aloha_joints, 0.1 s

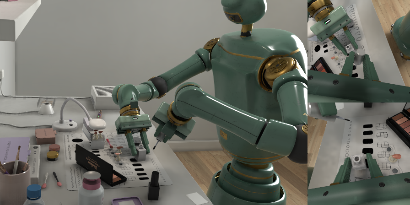R joints 72 2 -61 69 -121 82 -75, 537 143 772, -16 70 -70, 98 22 0, 36. L joints 60 63 -42 116 -104 84 -106, 492 204 851, 9 -65 -76, -82 38 -42, 21. Torso joints 180. Camera 824 1130 1243, -29 -91 -28, -96 27 10
[1.040, 1.092, -0.729, 2.019, -1.817, 1.472, -1.850, 0.19, 1.251, 0.026, -1.059, 1.208, -2.118, 1.424, -1.313, 0.33, 0.180]

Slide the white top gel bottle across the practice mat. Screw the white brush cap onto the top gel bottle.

[0.920, 1.064, -0.614, 1.998, -1.741, 1.388, -1.714, 0.00, 1.166, 0.043, -0.976, 1.194, -2.015, 1.367, -1.431, 0.33, 0.181]
